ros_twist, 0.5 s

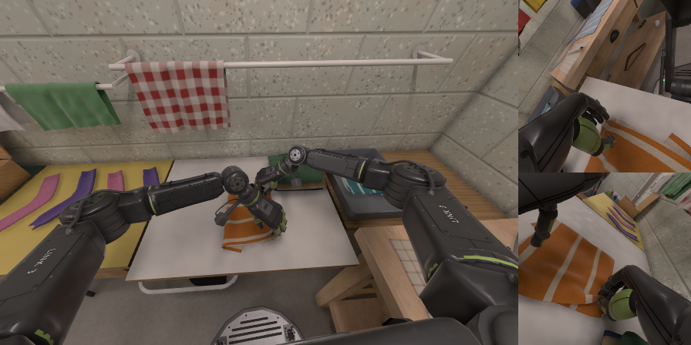R 537 -95 25, 1 5 -100, 17 98 6, 0, tips 17 44 122, 21 57 125, 4 54 124, -13 52 121, -28 54 110. L 370 -79 49, 9 -5 -99, 56 83 1, 30, tips 15 -24 125, 21 -69 125, 4 -70 126, -13 -70 121, -28 -72 109. Base. Head -8 45. Camera 105 -12 588, 70 -10 -71, -14 -99 0

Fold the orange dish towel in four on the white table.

right_twist: {linear: {x: 0.000, y: 0.000, z: 0.000}, angular: {x: 0.00, y: 0.00, z: 0.00}}
right_gripper: {position: 0.000}
right_thumb: {thumb_x: 0.000, thumb_y: 0.000, thumb_z: 0.000}
right_index: {index_x: 0.000, index_y: 0.000, index_z: 0.000}
right_middle: {middle_x: 0.000, middle_y: 0.000, middle_z: 0.000}
right_ring: {ring_x: 0.000, ring_y: 0.000, ring_z: 0.000}
right_little: {little_x: 0.000, little_y: 0.000, little_z: 0.000}
left_twist: {linear: {x: -0.003, y: -0.015, z: -0.015}, angular: {x: -0.09, y: -0.08, z: -0.10}}
left_gripper: {position: 0.016}
left_thumb: {thumb_x: 0.002, thumb_y: -0.020, thumb_z: -0.004}
left_index: {index_x: 0.000, index_y: 0.011, index_z: -0.002}
left_middle: {middle_x: 0.000, middle_y: 0.010, middle_z: -0.002}
left_ring: {ring_x: 0.000, ring_y: 0.013, ring_z: 0.000}
left_little: {little_x: -0.001, little_y: 0.013, little_z: 0.000}
cmd_vel: {linear: {x: 0.000, y: 0.000}, angular: {z: 0.000}}
head: {pan: 0.00, tilt: 0.00}
